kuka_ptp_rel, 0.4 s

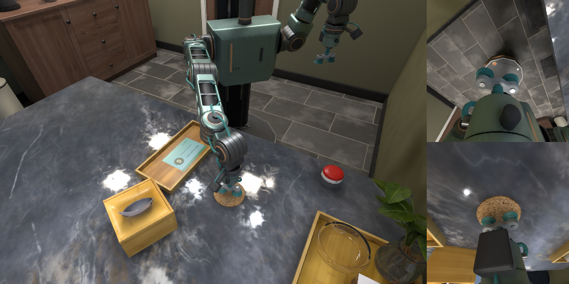R joints 102 4 -7 23 -29 -78 -127, 751 -266 15, 0 0 -100, 49 87 0, 40. L joints 168 14 32 109 41 -62 -7, 440 180 249, 0 0 -100, 0 -100 0, 40. Torso joints 401. Camera 1184 -402 646, -72 15 -68, 23 97 -2

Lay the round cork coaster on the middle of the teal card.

R: PTP_REL {A1 -1.68, A2 -0.07, A3 -0.26, A4 -0.63, A5 0.50, A6 1.09, A7 -0.39}
L: PTP_REL {A1 -0.11, A2 -0.09, A3 -0.01, A4 -0.13, A5 -0.01, A6 -0.03, A7 -0.02}
